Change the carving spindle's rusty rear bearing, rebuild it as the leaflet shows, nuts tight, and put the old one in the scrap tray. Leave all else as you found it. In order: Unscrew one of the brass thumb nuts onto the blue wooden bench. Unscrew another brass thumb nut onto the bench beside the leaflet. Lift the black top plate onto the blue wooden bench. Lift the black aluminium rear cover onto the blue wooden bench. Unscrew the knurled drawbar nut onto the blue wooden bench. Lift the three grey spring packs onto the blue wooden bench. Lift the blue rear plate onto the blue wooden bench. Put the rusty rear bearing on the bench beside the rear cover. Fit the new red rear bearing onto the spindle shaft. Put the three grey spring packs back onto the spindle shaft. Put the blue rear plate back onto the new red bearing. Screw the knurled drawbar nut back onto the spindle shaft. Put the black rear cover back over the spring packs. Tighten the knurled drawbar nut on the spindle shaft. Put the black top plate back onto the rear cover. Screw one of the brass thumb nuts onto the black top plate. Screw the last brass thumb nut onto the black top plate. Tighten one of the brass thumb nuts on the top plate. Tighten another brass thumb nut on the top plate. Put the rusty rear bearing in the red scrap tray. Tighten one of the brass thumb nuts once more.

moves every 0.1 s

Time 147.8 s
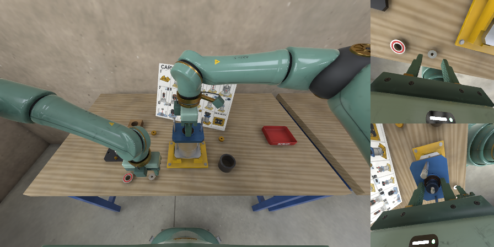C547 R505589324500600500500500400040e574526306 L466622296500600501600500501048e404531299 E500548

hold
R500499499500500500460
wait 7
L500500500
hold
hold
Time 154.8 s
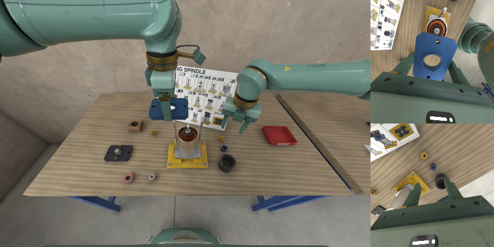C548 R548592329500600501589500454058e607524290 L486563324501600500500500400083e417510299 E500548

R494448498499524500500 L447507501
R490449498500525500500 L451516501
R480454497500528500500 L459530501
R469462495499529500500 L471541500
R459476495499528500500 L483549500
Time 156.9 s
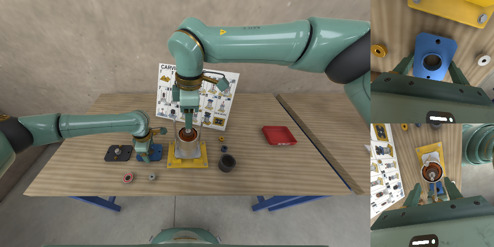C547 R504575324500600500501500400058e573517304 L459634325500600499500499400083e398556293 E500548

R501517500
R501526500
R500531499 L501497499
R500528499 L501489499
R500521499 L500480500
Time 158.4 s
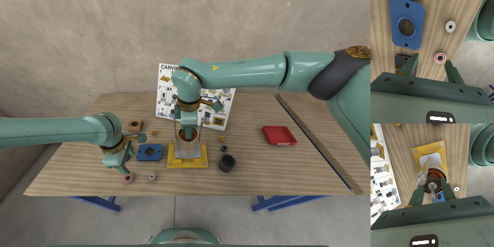C547 R505593324500600500501500400041e573527306 L445617302501600500501500400066e378546277 E500548

L486519474
L493518486
L497513495
L499507499
hold
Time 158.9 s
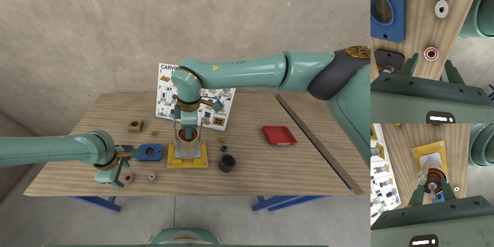C547 R505592324500600500501500400041e573527306 L441625295500600500501500400066e375549272 E500548

hold
hold
R500490500 L500508501
R500479500 L500515501
R500470499 L500519501
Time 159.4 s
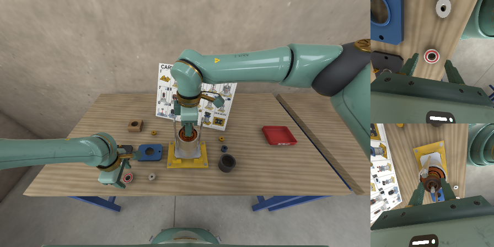C548 R505587324500600500501500400041e573525305 L441630295500600500501500400066e376551272 E500548

R501465499e502482496 L501518501
R501462499e501483496 L500513500
R501462499499500500500e499480495 L500506499501500500460
R506465499 L500502499501500500460
R515468498 L500500499500500500460
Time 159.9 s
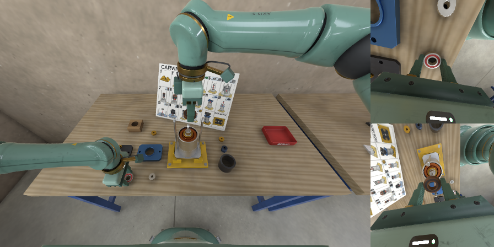C547 R507568324500600500501500400041e575514303 L441635296500600500501500400040e377554273 E500548

R532480497 L500500499500500500490
R546492496 L500500500500500500490
R553498495 L501500500500500501490
R554499495
R554501494
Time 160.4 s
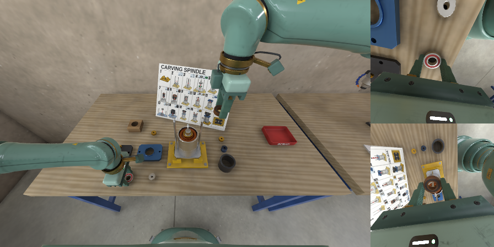C548 R532564321499600500501500400041e596512294 L441635295500600500501500400040e377554273 E500548

R554505495
R552513495
R547523495
R538534496
R530543497
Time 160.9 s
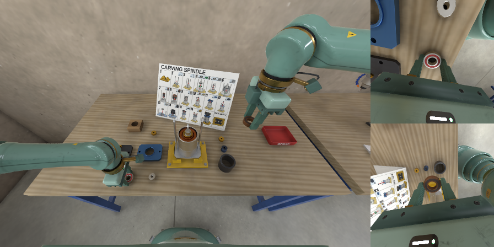C547 R556576319500600500501500400041e616519282 L441635295500600500501500400040e377554273 E500548

R522548498
R517551499
R515551499501500500500
R515550498
R515550498
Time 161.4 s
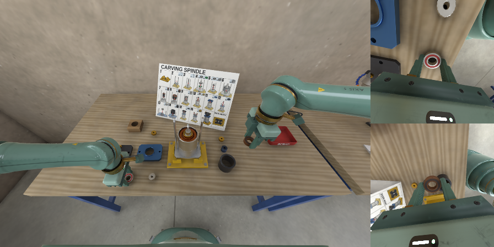C548 R565604318500600500501500400041e622532278 L441635295500600500501500400040e377554273 E500548

R514551498
R512551499
R509551499
R504544500
R501536500
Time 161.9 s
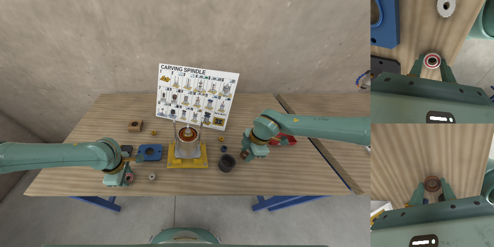C548 R570630317500600500501500400041e622545277 L441635295500600500501500400040e377554273 E500548

R500524500
R500513500
R500505500
hold
hold
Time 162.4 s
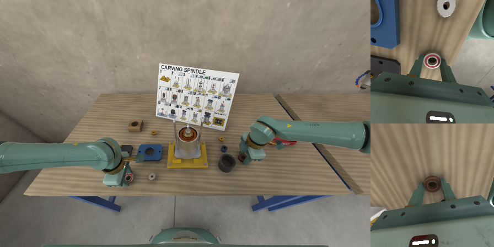C547 R570635317500600500501500400041e621548278 L441635296500600500501500400040e377554273 E500548

R500501499500500500525 L500489500
R500500499 L500477500
L501462500
R500497500 L503450501
R500488500 L507446503
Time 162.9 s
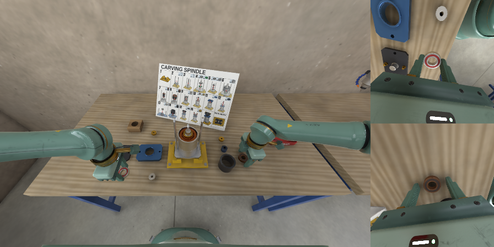C547 R570635317500600500501500400066e621548278 L442617296500600501501501400040e375547272 E500548

R500479500 L512446505
R500473500 L515446506
R499471500500498500480 L517446507
R493478503500489500500 L517446508
R486486507500479500500e490488513 L517447508
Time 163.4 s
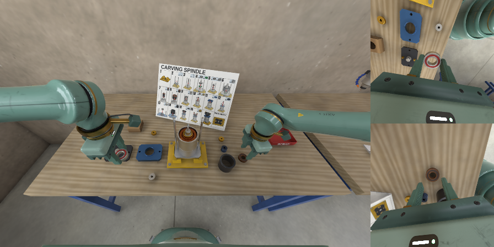C547 R568622318500600500513500401046e622542277 L450588299499600500501500400040e380531279 E500548

R481490511500471500500 L519447509
R479491512500467500500 L522450509
R480494511500466500500 L529456512
R481495510500465500500 L537464516500500499500
R483498509500465500500 L545477520
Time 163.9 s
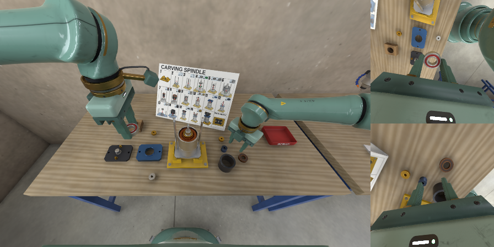C548 R557619325500600500568500427046e614538287 L465565306500600500501500400040e393514288 E500548

R484500509500465500500 L549488522
R485505508500465500500 L551496523
R485509508500465500500 L551501523
R489512505500466500500 L551503523
R493514503500469500500 L550504522
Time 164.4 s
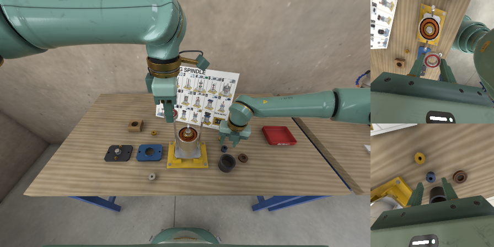C548 R550623328501600500598499483046e605537293 L493564318499600499501499400040e420510300 E500548

R497511501500478501500 L541513518
R499507500500487501500 L529524513
L515533507
L505537502
L500535499
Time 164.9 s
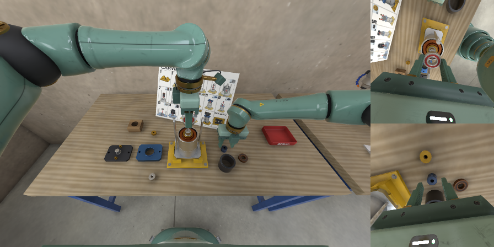C548 R550626329500600500600500499046e604538294 L504578323500600500501500400040e434519306 E500548

L499530499
L499519500
L499509500
L499503499
L500501499
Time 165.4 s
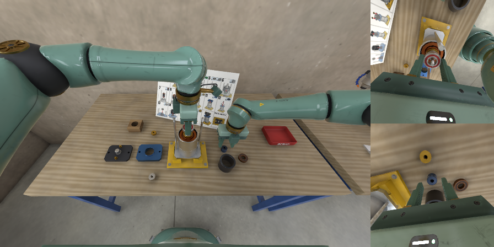C548 R550626329500600500600500499046e604538295 L504586323500600500501500400040e433525307 E500548

R500500500500499500500
hold
hold
R499507499 L500503499
R499515499 L500507498
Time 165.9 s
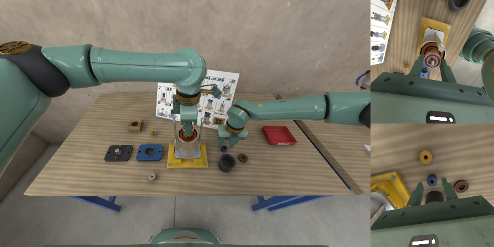C547 R550628329500600500600500500046e604539295 L504587323500600500501500400040e433526307 E500548

R499519499 L500510498
R500518499 L500510499
R500513499 L500510499
R500507500501500500500 L500510499
L500506499
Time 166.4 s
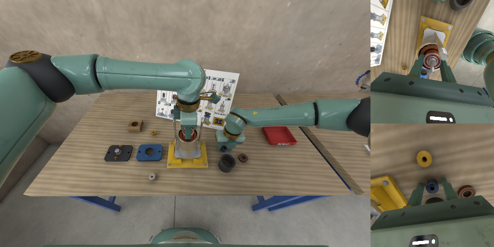C548 R550636329500600500600500500046e602544295 L504592323500600500501500400040e433529307 E500548

R500500499
hold
R500500500500500500460
R500499500500500500460
R500499500500500500463
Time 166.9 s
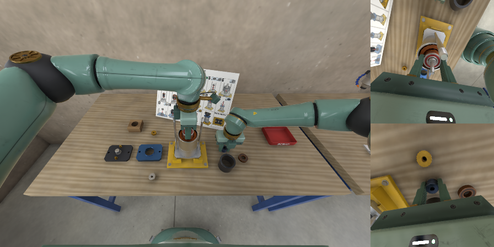C547 R550636329500600500600500500027e602544296 L504592323500600500501500400040e433529307 E500548

hold
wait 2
L500501499500500500518
L500500499
hold
L500496500
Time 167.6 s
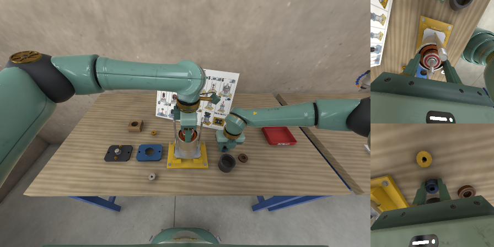C548 R550636329500600500600500500027e602544295 L504592323500600500501500400058e433529307 E500548

L500488500
L500477500
L500463499
L498452499500500500540
L492450500500501500540
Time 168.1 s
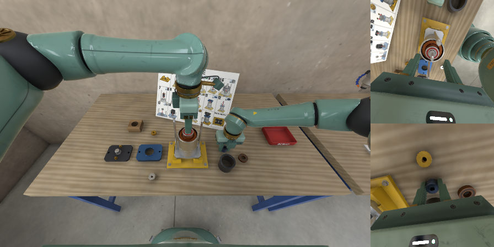C548 R550636329500600500600500500027e602544295 L503577323501600501501501400073e432519305 E500548

L482456500499501501533
L466472501
L452490502
L444499502500500500500
L443503501
